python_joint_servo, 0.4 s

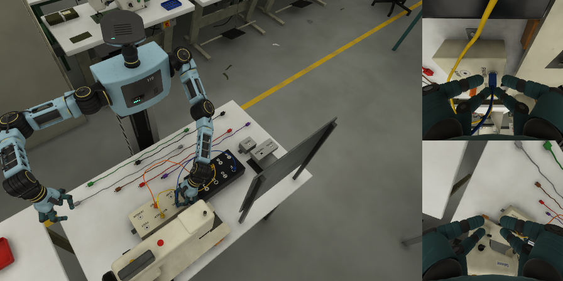R joints 94 101 -82 99 100 -89 -127, 390 -522 297, 21 15 -97, -57 82 0, 20, tips 19 -19 109, 19 18 108, -19 21 131, -19 -21 131. L joints 59 -4 -62 44 -106 66 35, 553 -109 96, 0 -53 -85, 100 0 0, 24, tips 19 20 109, 19 -20 109, -19 -9 131, -19 9 131. Torso joints 762. Base. Camera 959 -329 1306, -41 38 -83, 61 79 6
right.servo_j([1.636, 1.770, -1.440, 1.724, 1.746, -1.553, -2.210])
right.gripper.move(0.020)
right.move_thumb(0.019, -0.019, 0.109)
right.move_index(0.019, 0.018, 0.108)
right.move_middle(-0.019, 0.021, 0.131)
right.move_ring(-0.019, -0.021, 0.131)
left.servo_j([1.034, -0.067, -1.079, 0.765, -1.851, 1.152, 0.605])
left.gripper.move(0.024)
left.move_thumb(0.019, 0.020, 0.109)
left.move_index(0.019, -0.020, 0.109)
left.move_middle(-0.019, -0.009, 0.131)
left.move_ring(-0.019, 0.009, 0.131)
torso.move(0.762)
base.move(0.000, 0.000, 0.000)

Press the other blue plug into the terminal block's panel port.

right.servo_j([1.635, 1.765, -1.441, 1.718, 1.745, -1.552, -2.211])
right.gripper.move(0.021)
right.move_index(0.019, 0.018, 0.109)
left.servo_j([1.033, -0.097, -1.078, 0.698, -1.845, 1.132, 0.566])
left.gripper.move(0.023)
left.move_middle(-0.019, -0.007, 0.131)
left.move_ring(-0.019, 0.007, 0.131)
